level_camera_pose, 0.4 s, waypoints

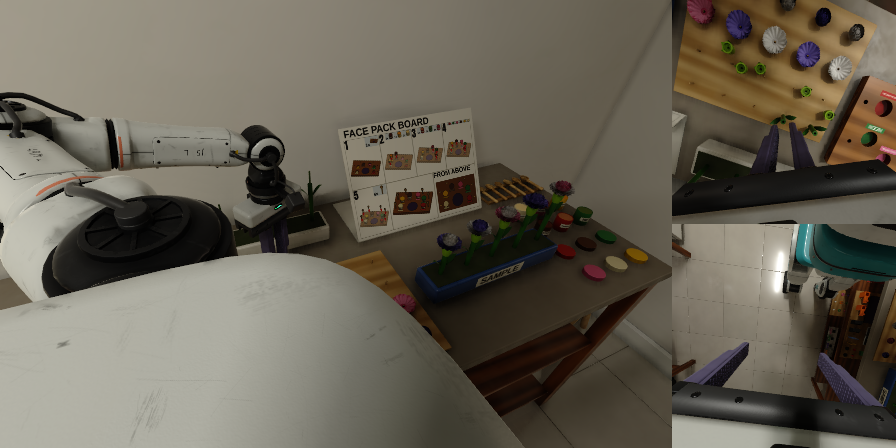R 305 229 -149, 0 100 0, -36 0 93, 128. L -125 499 493, -1 100 0, -62 -1 -78, 20. Base. Head 69 39. Camera 602, 0 63 78, 100 0 0
R576557213500600500464500593128 L469625373499600500438499422020 B500500500 E500500

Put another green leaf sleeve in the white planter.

L469637373500600500439500421020
